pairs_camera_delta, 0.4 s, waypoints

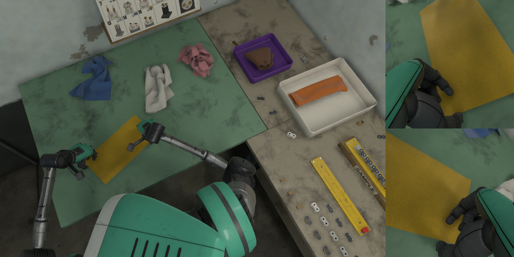R -192 41 1291, 7 47 88, -57 -71 42, 17, tips 15 24 124, 15 69 125, 7 43 74, -10 40 66, -21 39 60. L -428 142 1248, -8 49 87, -56 70 -45, 17, tips 15 -24 124, 15 -70 126, 6 -43 74, -10 -40 66, -22 -39 60. Base. Camera 2042, 0 -39 -92

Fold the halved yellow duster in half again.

R: position x=-11 y=-18 z=+8 rotation rx=-0.1 ry=-5.0 rz=-12.3 grip=+1 thumb thumb_x=+0 thumb_y=+1 thumb_z=+0 index index_x=-1 index_y=+3 index_z=+1 middle middle_x=+0 middle_y=+0 middle_z=+0 ring ring_x=+0 ring_y=+0 ring_z=-1 little little_x=+0 little_y=+0 little_z=+0 | L: position x=+25 y=+34 z=-12 rotation rx=-0.3 ry=-5.2 rz=-12.1 grip=-1 thumb thumb_x=+0 thumb_y=+0 thumb_z=+0 index index_x=+0 index_y=+0 index_z=+0 middle middle_x=+0 middle_y=+0 middle_z=+0 ring ring_x=+0 ring_y=+0 ring_z=+0 little little_x=+0 little_y=+0 little_z=+0 | base forward=+0 left=+0 turn_left=+0.0
